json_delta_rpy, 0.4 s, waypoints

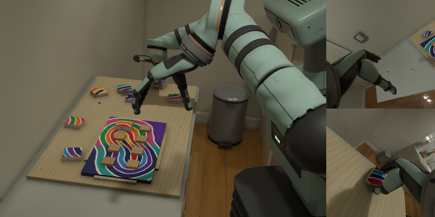R 334 -686 887, 0 0 -100, -41 -91 0, 44, tips 13 12 104, 18 68 105, 3 69 105. L 449 118 1196, 0 0 -100, -100 0 0, 81, tips 13 10 103, 18 -89 104, 3 -90 105. Base. Camera 571 834 1565, -15 -88 -46, -99 14 6

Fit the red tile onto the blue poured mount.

{"right": {"position": {"x": -0.1, "y": 0.0, "z": 24.6}, "grip": 0.36, "thumb": {"thumb_x": 1.6, "thumb_y": 26.1, "thumb_z": -6.3}, "index": {"index_x": -1.0, "index_y": -18.6, "index_z": -3.0}, "middle": {"middle_x": 0.3, "middle_y": -11.8, "middle_z": -1.6}}, "left": {"position": {"x": -0.1, "y": 0.0, "z": 0.1}, "rotation": {"roll": 0.0, "pitch": -0.1, "yaw": 0.0}}, "base": {"forward": 0.1, "left": 0.1, "turn_left": 0.0}}
